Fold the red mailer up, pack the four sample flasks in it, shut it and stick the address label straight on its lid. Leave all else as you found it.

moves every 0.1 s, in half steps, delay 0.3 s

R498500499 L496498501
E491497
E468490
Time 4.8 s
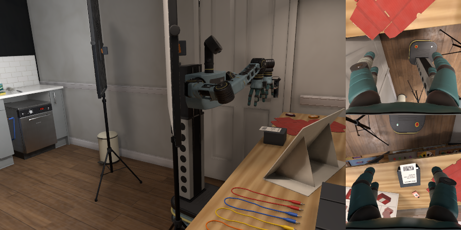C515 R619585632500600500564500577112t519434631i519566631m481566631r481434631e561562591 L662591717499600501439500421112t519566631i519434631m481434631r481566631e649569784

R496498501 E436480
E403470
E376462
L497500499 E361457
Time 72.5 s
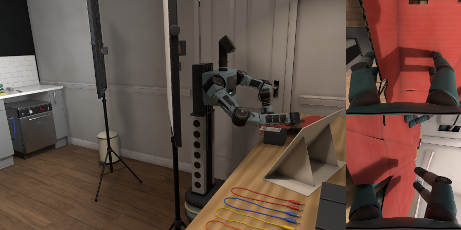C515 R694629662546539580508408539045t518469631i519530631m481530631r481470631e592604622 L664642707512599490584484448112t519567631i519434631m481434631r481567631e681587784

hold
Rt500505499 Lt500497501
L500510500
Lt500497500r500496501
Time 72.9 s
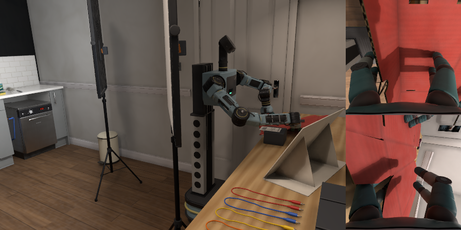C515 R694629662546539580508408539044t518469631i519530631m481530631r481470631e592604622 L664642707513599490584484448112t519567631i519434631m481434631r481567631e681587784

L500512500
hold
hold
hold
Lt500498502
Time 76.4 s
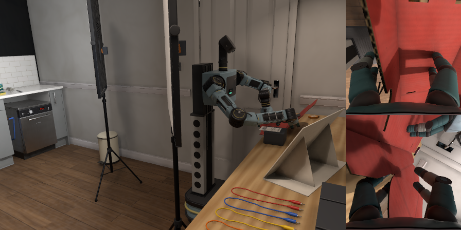C515 R688624665546539580477418553043t519470631i519530631m481530631r481470631e587604619 L665644706514598488583482448112t519566631i519434631m481434631r481566631e680587785

R464490517478480463500
R462494518478478463500e471502488
R464496517478478463500 Lr500494503
R465500517476478463500 Lt500496503
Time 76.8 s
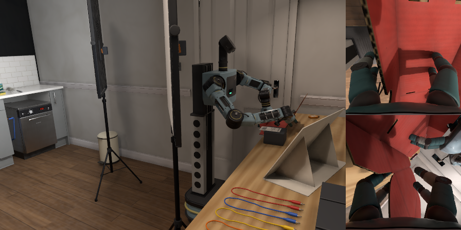C515 R683622668546540579454435560043t519470631i519530631m481530631r481470631e582606617 L665644706514598489583482448112t518565631i519434631m481434631r481566631e680588785

R467502516478480463500
R469506514478480463500
R478506509484486474500
R487504504491492486500t500504499
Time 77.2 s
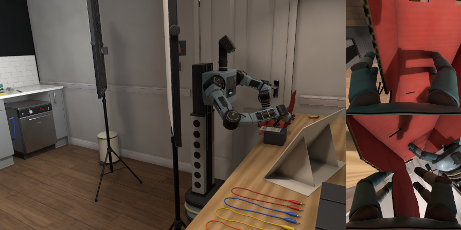C515 R677622672545541580434456560043t519471631i519530631m481530631r481470631e578606616 L664644706514598489583482448112t518566631i519434631m481434631r481566631e680587785

Rt500504500
Lt500495501
hold
Rt500504499
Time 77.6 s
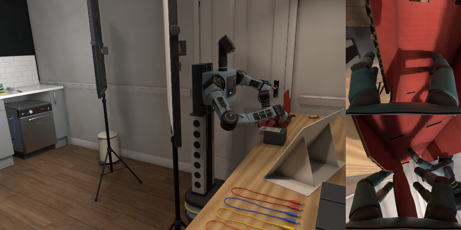C515 R673622673545541579424472558043t519471631i519530631m481530631r481470631e574608615 L664644706514598489583482448112t518566632i519434631m481434631r481566631e680588785

hold
Rt500503499
hold
Lt500496501
R494504502497498497500
R481510508490492486500
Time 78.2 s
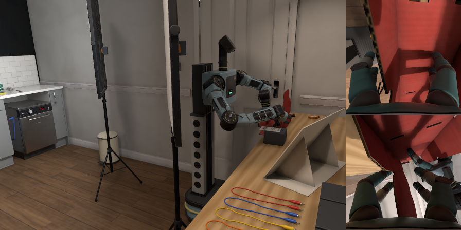C515 R673622673545541580423472558043t519471631i519530631m481530631r481470631e574608615 L664644706514598489583482448112t519566631i519434631m481434631r481566631e680587785

R470516511482488476500
R466518512481484470500 Lr500494502
R468518512481484470500 Lt500497502
R470518511483484472500t500503499
R474518510485486473500t500503500
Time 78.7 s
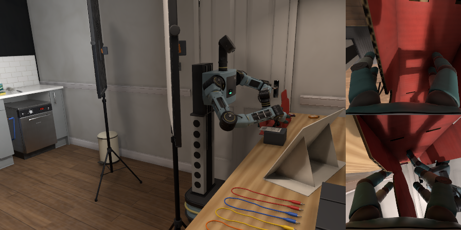C515 R671623674545541579420480556043t518470631i519530631m481530631r481470631e572608615 L664644706514598488583482448112t519566631i519434631m481434631r481566631e680587785

R475520508487486477500t500503500 Lr500493502
R479518506488488481500
R483518505491492486500 Lt499496502
R485518507493494492500
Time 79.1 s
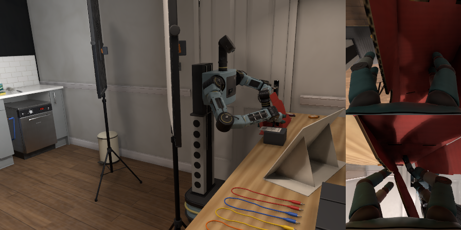C515 R666626676545542579413501550044t518470631i519530631m481530631r481470631e567610615 L664644706514598489583482448112t519567631i519434631m481434631r481566631e680588785

R487516506496496495500 Lt499495502
R491514505t501506499 Lt500495502
R493512504500498500500t501507499 Lr500493503
hold
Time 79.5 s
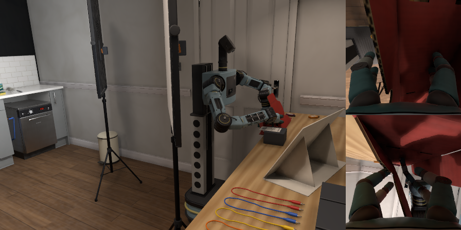C515 R663628677546542579411514544046t518468632i519530631m481530631r481470631e565610615 L664644706514598489583482448112t518567631i519434631m481434631r481566631e680588785

Rt501509498
hold
R498508501t502510498
Lt500495501
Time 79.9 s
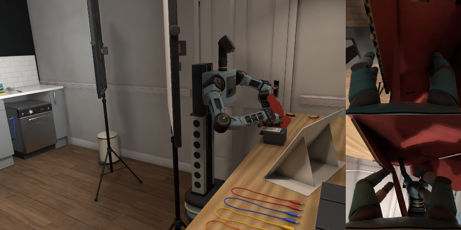C515 R662629678546541579411517543047t518467631i519530631m481530631r481470631e564611616 L664644706514598489583482448112t519566631i519434631m481434631r481566631e681588785

Rt501510499
hold
Rt501510499
hold
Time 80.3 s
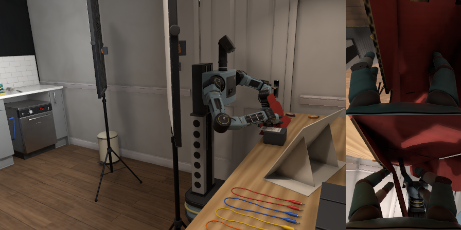C515 R662629678546541579411517542045t519468631i519530631m481530631r481470631e564611616 L664644706514598489583482448112t519566631i519434631m481434631r481566631e680588785

R494510502499500502500t501510498
R492512502497500503500
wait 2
R498504499502500506500 Lt500496502
R503498497505502509500t500510498
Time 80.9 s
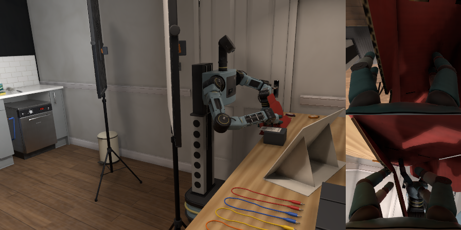C515 R662629678546542579411518542044t519469631i519530631m481530631r481470631e564611616 L664644706514598489583482448112t519566631i519434631m481434631r481566631e680588785

R512490492509508516500t500510499
R519482488511512524500 Lr500493503
R528480483515516529500
R534480481519518534500e534486494
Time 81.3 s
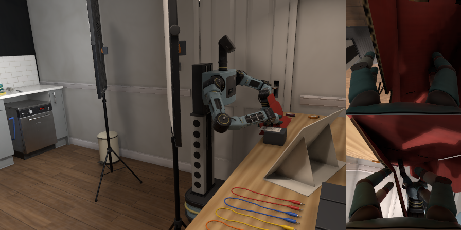C515 R662629678545542579411516542043t519470631i519530631m481530631r481470631e565611616 L664644706514598489583482448112t519566631i519434631m481434631r481566631e680588785

R540484479519518534500t500504499 Lt499495502
R542486479519518534500t500501499
R544494478518518532500t500499500
R542500479515516529500t500497500
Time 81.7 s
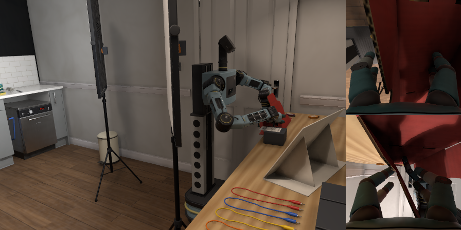C515 R667626675545543579414498550037t519477630i519530631m481530631r481470631e570609615 L664644706514598489583482448112t519566631i519434631m481434631r481566631e680588785

R538506480513514523500t500497500
R532508482510510518500t500496500
R522508489506508513500t500497501
R513504494t500497501 Lt500495502
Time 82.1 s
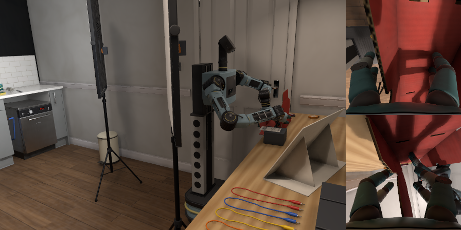C515 R674624672545542579420480556038t519476630i519530631m481530631r481470631e574608615 L664644706514598489583482448112t518566631i519434631m481434631r481566631e680588785

hold
hold
Rt500499500
Lr500493502
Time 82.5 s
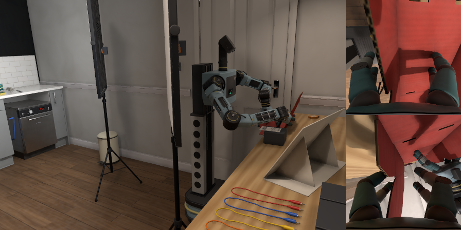C515 R678625670545543579425470559042t519471631i519530631m481530631r481470631e578607617 L664644706514598489583482448112t518566631i519434631m481434631r481566631e680588785

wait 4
R501502498
hold
hold
hold
R498486486499502504500
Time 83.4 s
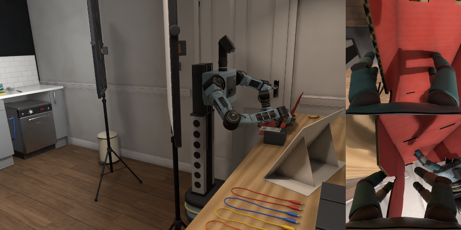C515 R678625670545543578425470559044t519470631i519530631m481530631r481470631e578607617 L664644706514598489583482448112t518566631i519434631m481434631r481566631e681588785

R496472472497504509500
R493462458496506514500 Lr500493503
R492462452495506516500
R491464450495508518500
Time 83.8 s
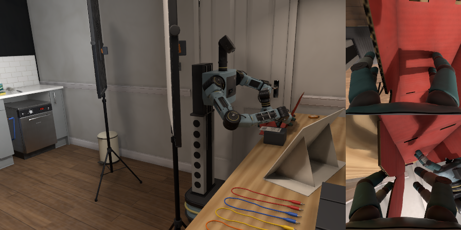C515 R678624668545544578426469560044t519470631i519530631m481530631r481470631e578606615 L664644706514598489583482448112t518566631i519434631m481434631r481566631e681588785

R489468449496510522500
R486472448497514526500
R485476444499518530500
R486480441498522534500e492460475
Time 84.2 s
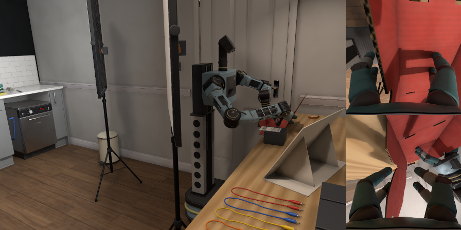C515 R677618660544550575432464564044t519470631i519530631m481530631r481470631e578601611 L664644706514598489583482448112t519566631i519434631m481434631r481566631e680588785

R487482443498522534500
R492488461499516525500
hold
hold
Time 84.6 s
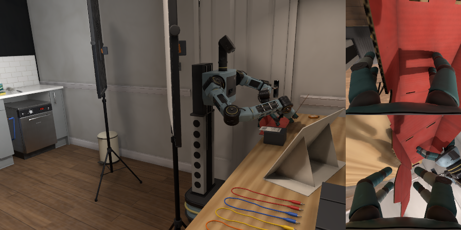C515 R674614651542558570446454571044t519470631i519530631m481530631r481470631e576595607 L664644706514598489583482448112t519566631i519434631m481434631r481566631e680587785

R500500500 Lt500495502
hold
hold
R501498489500510513500t500512500i500488500m500488500r500512500
